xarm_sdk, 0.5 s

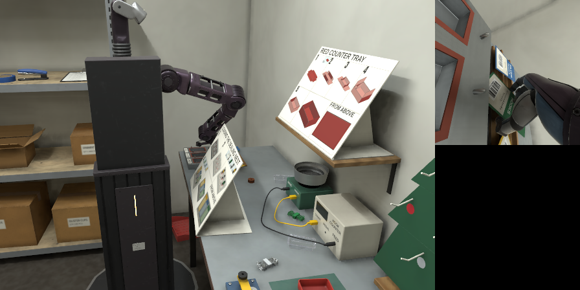R 274 -490 17, -22 -42 -88, 73 -67 13, 32, tips 11 9 100, 13 70 101, 5 37 61, -8 34 55, -18 33 49. Base. Camera -1323 12 705, 90 -25 -35, -26 -96 1
arm.set_servo_cartesian([273.8, -489.9, 17.2, 171.4, 27.2, 43.5])
arm.set_gripper_position(337)
arm.move_thumb(11.3, 8.9, 99.9)
arm.move_index(13.1, 70.2, 101.0)
arm.move_middle(5.2, 36.6, 61.4)
arm.move_ring(-8.3, 33.7, 55.0)
arm.move_little(-17.9, 32.8, 49.5)
base.move(0.0, 0.0, 0.0)

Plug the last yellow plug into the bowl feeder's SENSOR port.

arm.set_servo_cartesian([273.7, -490.0, 16.6, 171.3, 27.2, 43.5])
arm.set_gripper_position(453)
arm.move_thumb(12.5, 1.4, 98.9)
arm.move_index(12.9, 76.4, 99.9)
arm.move_middle(5.2, 36.7, 62.7)
arm.move_ring(-8.3, 33.7, 56.1)
arm.move_little(-17.6, 32.7, 50.6)
base.move(0.1, 0.1, 0.0)
